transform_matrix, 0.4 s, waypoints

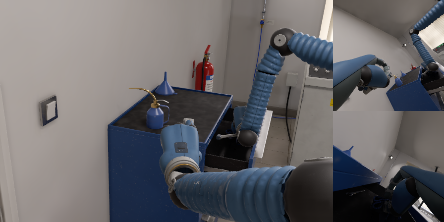R 605 -675 96, 15 -72 -68, 8 -68 73, 3, tips 26 38 199, 37 70 188, 9 64 173, -21 82 189. L 687 67 292, 32 -70 -64, -27 58 -77, 0, tips 56 -124 151, 50 -175 193, 10 -64 104, -18 -60 95. Camera 411 1042 840, 30 -88 -37, -94 -33 4
right matrix: 0.986 0.085 0.145 0.605 0.164 -0.679 -0.716 -0.675 0.038 0.730 -0.683 0.096; gripper: 0.003; thumb: 0.026 0.038 0.199; index: 0.037 0.070 0.188; middle: 0.009 0.064 0.173; ring: -0.021 0.082 0.189
left matrix: -0.909 -0.268 0.321 0.687 -0.418 0.584 -0.696 0.067 -0.001 -0.766 -0.643 0.292; gripper: 0.000; thumb: 0.056 -0.124 0.151; index: 0.050 -0.175 0.193; middle: 0.010 -0.064 0.104; ring: -0.018 -0.060 0.095

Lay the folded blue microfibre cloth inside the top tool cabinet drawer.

right matrix: 0.986 0.085 0.145 0.605 0.164 -0.689 -0.706 -0.648 0.040 0.720 -0.693 0.082; gripper: 0.000; thumb: 0.027 0.042 0.199; index: 0.037 0.068 0.186; middle: 0.009 0.063 0.173
left matrix: -0.909 -0.268 0.321 0.687 -0.418 0.585 -0.695 0.067 -0.002 -0.766 -0.643 0.292; index: 0.051 -0.175 0.194; middle: 0.010 -0.064 0.103; ring: -0.018 -0.061 0.095
